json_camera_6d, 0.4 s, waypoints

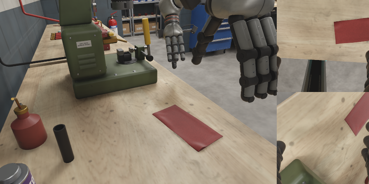R 146 -123 751, 7 99 -7, -13 -6 -99, 119, tips 0 -68 147, 23 69 148, 0 69 148, -23 69 148. L 145 -38 324, 5 88 48, -34 -43 83, 126, tips 0 76 145, 23 -74 147, 0 -74 147, -23 -74 147. Camera 368, -5 -88 -48
{"right": {"position": [0.146, -0.123, 0.751], "rotation": [0.988, -0.078, -0.130, -0.135, -0.065, -0.989], "gripper": 0.119, "thumb": [0.000, -0.068, 0.147], "index": [0.023, 0.069, 0.148], "middle": [0.000, 0.069, 0.148], "ring": [-0.023, 0.069, 0.148]}, "left": {"position": [0.145, -0.038, 0.324], "rotation": [-0.939, 0.202, -0.278, -0.340, -0.434, 0.834], "gripper": 0.126, "thumb": [0.000, 0.076, 0.145], "index": [0.023, -0.074, 0.147], "middle": [0.000, -0.074, 0.147], "ring": [-0.023, -0.074, 0.147]}}

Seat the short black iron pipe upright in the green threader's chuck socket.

{"right": {"position": [0.151, -0.085, 0.671], "rotation": [0.902, -0.189, -0.389, -0.433, -0.409, -0.803], "gripper": 0.112, "thumb": [0.000, -0.065, 0.145], "index": [0.023, 0.062, 0.146], "middle": [0.000, 0.062, 0.146], "ring": [-0.023, 0.062, 0.146]}, "left": {"position": [0.145, -0.038, 0.324], "rotation": [-0.939, 0.202, -0.278, -0.341, -0.433, 0.835], "gripper": 0.126, "thumb": [0.000, 0.076, 0.145], "index": [0.023, -0.074, 0.147], "middle": [0.000, -0.074, 0.147], "ring": [-0.023, -0.074, 0.147]}}
